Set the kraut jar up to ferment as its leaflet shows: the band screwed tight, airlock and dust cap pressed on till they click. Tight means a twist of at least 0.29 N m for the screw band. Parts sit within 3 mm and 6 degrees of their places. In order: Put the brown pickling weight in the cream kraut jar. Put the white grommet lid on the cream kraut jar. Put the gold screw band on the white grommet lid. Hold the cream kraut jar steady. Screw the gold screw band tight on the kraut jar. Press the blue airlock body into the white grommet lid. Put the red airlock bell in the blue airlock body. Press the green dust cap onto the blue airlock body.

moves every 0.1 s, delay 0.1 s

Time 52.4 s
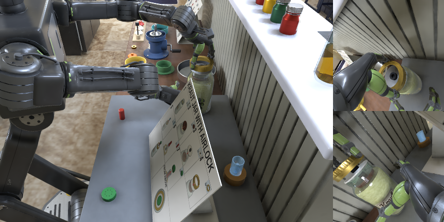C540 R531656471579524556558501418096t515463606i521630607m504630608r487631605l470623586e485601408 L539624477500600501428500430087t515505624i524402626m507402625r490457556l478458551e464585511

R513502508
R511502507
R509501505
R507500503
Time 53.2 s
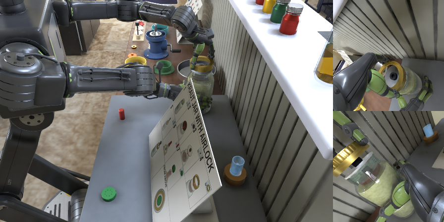C540 R539658477579524556558500418096t515463606i521630607m504630608r487631605l470623586e481604412 L539624477500600501428500430087t515505624i524402626m507402625r490457556l478458551e464585511

Rt500505505i500495505m500495505r500494505l502495506 Lt502476501
hold
Ri500495505m500494505r500494505l501495505
Rt500503503i500494505m500494505r500495504l500495505
Rt500503502i500493505m500494504r500495504l500495505
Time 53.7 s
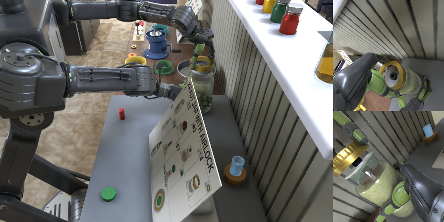C540 R539658476579524556558500418096t515468611i521625612m504625613r487625610l472617593e481604412 L539624477500600501428500430087t515504624i524402626m507402625r490457556l478458551e464585511

Rt500503502i500492505m500494504r500495504l500495504
Rt500504502i500493505m500494504r500495504l500495503
Rt500504502i500494503m500495503r500494504l500491506
Rt500504503i500494504m500494504r500494504
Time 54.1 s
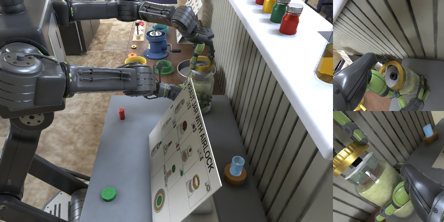C540 R539658476579524556558500418096t515472614i521616618m504618619r488619615l472608600e481604412 L539624477500600501428500430087t515504624i524402626m507402625r490457556l478458551e464585511

Rt500504503i500494503m500495503r500494503l500496503
Rt500505503i500495503m500495503r500494503l500496502
Rt500505503i500498501m500494503r500494503
Rt500505502m500495502l500502499
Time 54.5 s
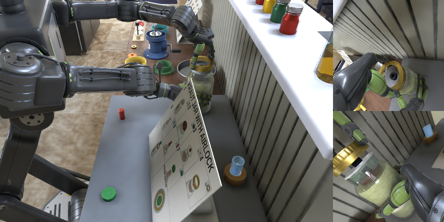C540 R539658476579524556558500418096t515478618i521610622m504611623r488611619l472600605e481604412 L539624477500600501428500430087t515504624i524402626m507402625r490457556l478458551e464585511

Rt500506503m500495501r500495501
Rt500502501m500499500r500495500l500501499
Rt500510503i500492503m500497501l500501500
Rt501521505i500486504m500494501r500496501
Rt501529505i500482505m500490501r500494502
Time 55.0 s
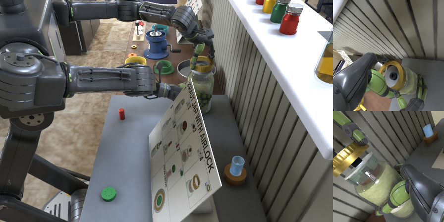C540 R539658476579524556558500418096t515483621i521610622m504607625r488605621l472601604e481604412 L539624477500600501428500430087t515504624i524402626m507402625r490457556l478458551e464585511

Rm500489501r500493502
Rt500526504
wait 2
L500500499
L500501498
L500502498
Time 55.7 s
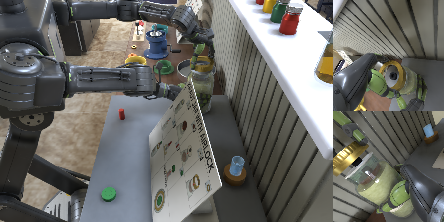C540 R538658476579524557558500419096t515486622i521609622m504607625r488606621l472602604e481604412 L539624477500600501428500430087t515504624i524402626m507402625r490457556l478458551e464585511

L500503499
Rt499524503i500481505m500487501 L500504499
L500504499
L499503499
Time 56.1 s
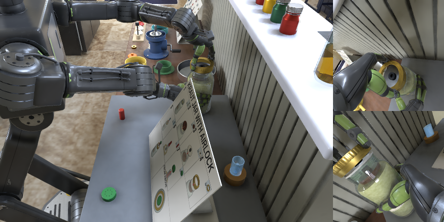C540 R538658477578524557559500419096t515487622i521610622m504608625r488607621l472602604e482604411 L539626477500600501428500430087t515504624i524402626m507402625r490457556l478458551e464586510

L499503499
L499504499
Rt498522503m500487502r501491502 L500504499
L500503499
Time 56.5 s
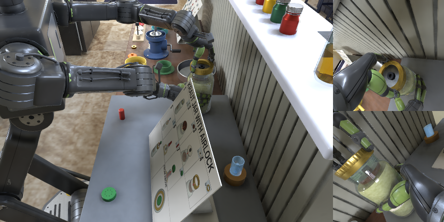C540 R538658477578524557559500419096t515487622i521610622m504608625r487607621l472602604e482604411 L539628477500600501428500430087t515504624i524402626m507402625r490457556l478458551e463587510

L500503498
L499503498
L499502498
L499502498
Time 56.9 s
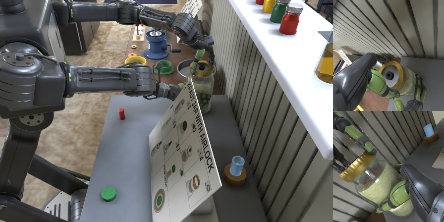C540 R538658477578524557559500419096t515487622i521610622m504608625r488607621l472602604e482604411 L539630477500600501428501430087t515504624i524402626m507402625r490457556l478458551e463588510

hold
R499499499500500500500 L499499498
hold
Rt497521503m500486502
hold
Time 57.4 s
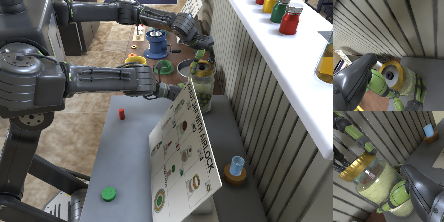C540 R538658477579524557559500419096t516487622i521610622m504608625r488607621l472602604e481604412 L539630477500600501428501430087t515504624i524402626m506402625r490457556l478458551e463588510

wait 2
L498499498499503500500t502480501i498513501
L498500498499511500500t502481502i498512501m501510500
Rt496520502i499480505r500490503 L499500498500517500500t501482502
L499500498500519500500t500483502i498511502m501509500
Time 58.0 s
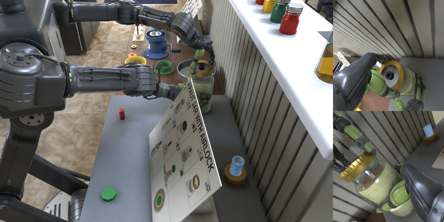C540 R538658477579524557558500419096t515487622i521610622m504608625r488607621l472602604e481604412 L539630477500600500424500435087t516504624i523401625m506402625r490457556l478458551e462588512

L498500498500519500500t500483502
R500499498 L498500498500519500500t500484502i499510502
Rt496518502r501492502 L499501498500519500500
L499501498500519500500m501508500
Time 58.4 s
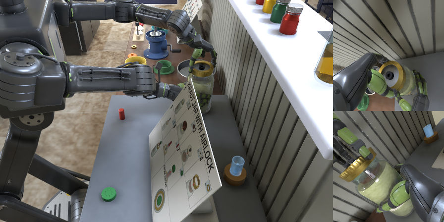C540 R538658477579524557558500419096t515487622i521610622m504609625r488607621l472602604e481604412 L539630477500600500409501459088t515504624i523401625m506401625r490457556l478458551e458588518

L498501499500519500500
L498501499500519501500
L499501499500519501500t501485501
L499501499500519500500
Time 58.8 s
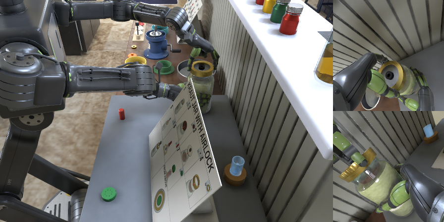C540 R538658477579524557558500419096t515487622i521610622m504609625r488607621l472602604e481604412 L539630477500600500401500486088t515504624i523401626m506401625r490457556l478458551e455589522

L499500499500519500500
L499500499500519500500
L499501499500519500500
Ri500479505r500491502 L499501499500518501500
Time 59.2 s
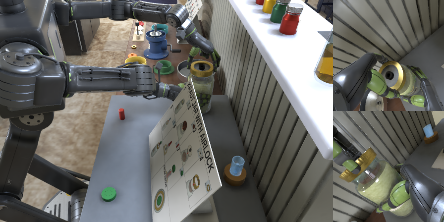C540 R538658477579524557558500419096t515487622i521610622m504609625r488607621l472602604e481604412 L539630477501600500401501514088t515505624i523401626m506402625r490457556l478458551e453589524

L499501499500518501500
L499501499500519501500
L499501499500519500500
Rm501485501r500490503 L499501499500519500500
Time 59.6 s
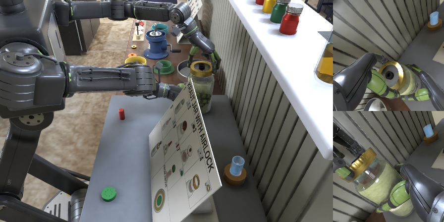C540 R538658476579524557558500419096t515487622i521609622m504609625r488607621l472602604e481604412 L539630477500600500409500540088t515505624i523402626m507402625r490457556l478458551e452589525

L499501499501519501500
L499501499501519501500
L499500499500519501500t499485502
L498501499500518501500
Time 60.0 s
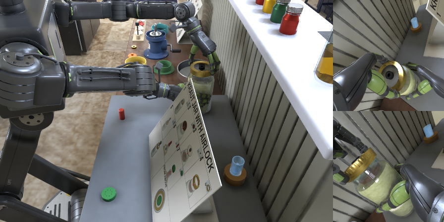C540 R538658476579524557558500419096t515487622i521609622m505608625r488607622l472602604e481604412 L539630477501600500423500564088t516505624i523402626m507402625r490457556l478458551e453590523

L499501499501519500500
L499501499501519500500
L499501499501515501500
L499500499500508501500
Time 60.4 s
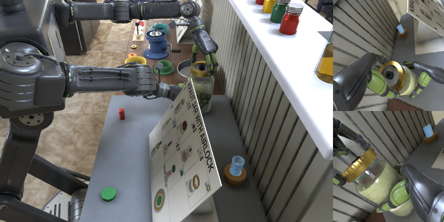C540 R538658476579524557558500419096t515487622i521609622m505608625r488607622l472602604e482604412 L539631477501600500444501583088t515505624i523402626m507402625r490457556l478458551e456591519

hold
Li500508501m500506501
hold
Lt500491501i500504500m500504500
Lt500499500i499500500m500500499
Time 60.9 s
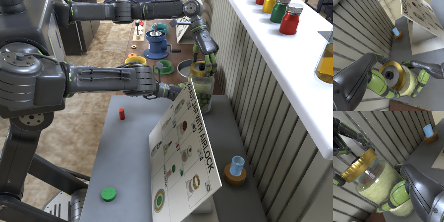C540 R538658476579524557558500419096t515487622i521609622m505608625r488607622l472602604e482604412 L539631477500600499450501587088t515506624i523403626m507402625r490457556l478458551e458591518

Lt500502500i499498501m500498500
L498500499t500504500i500497500m500496500
Lt500507499i500496499m500492500r500501502l500501501
Lt501505499i501495498r500502504l500501504
L499499500501500500500t501502499i501494498r500501503l501502506
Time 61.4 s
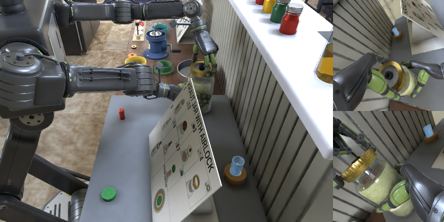C540 R538658476579524557558500419096t515487622i521609622m505608625r488607622l472602604e482604412 L539631476500600499450501587096t515511623i523399626m507397625r490457556l478459551e458591518

Li501493498m500499500r500501506
L499499499500496500500t500498501l500500502
L499499498500488500500i500499500r500501505l500500502
L499499499500480500500r500500502
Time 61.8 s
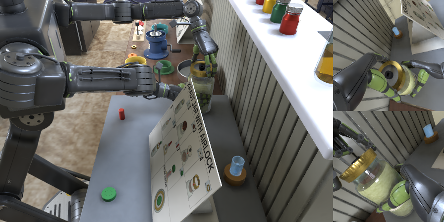C540 R538658476579524557558500419096t515487622i521609622m505608625r488607622l472602604e482604412 L539631477500600500448500585096t515513623i524392624m507393625r490459563l478461557e457591518

Rt496519502m500485502r501491502 L499498499500472500500i500502501r500500502l500500502
L499498499500467500500
L499498498500467500500l501500501
L499498498500466499500
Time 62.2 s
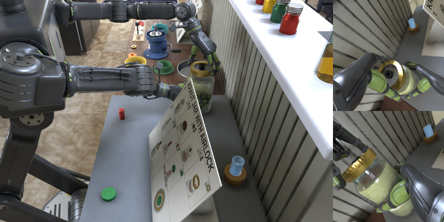C540 R538658476579524557558500419096t515487622i521609622m505609625r488607622l472602604e482604412 L539631477500600500420500560096t515512623i524394624m507393625r490460566l478460559e453591524

L500498498500466499500e501495500
L500499498500466500500
L500499498500466500500
L499500498500466500500
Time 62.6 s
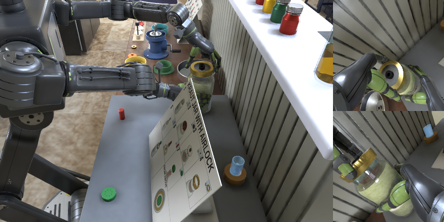C540 R538658476579524557558500419096t515487622i521609622m504609625r488607622l472602604e481604412 L539631477500600500402500520096t515512623i524394624m507393625r490460566l479461559e452589524

L499499498500466500500
L499499498500466500500e515499482
L499499499500465500500
L499499499500468501500
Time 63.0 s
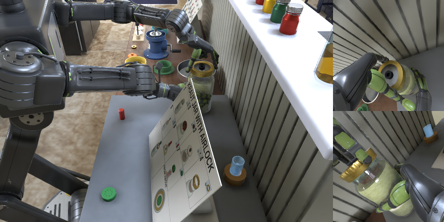C540 R538658476579524557558500419096t515487622i521609622m505609625r488607622l472602604e481604412 L539631477501600500406500465096t515512623i524394624m507393625r490460566l479461559e457590519

L499498498500474501500
L499499498501482500500
L499499498501492500500
L499499499
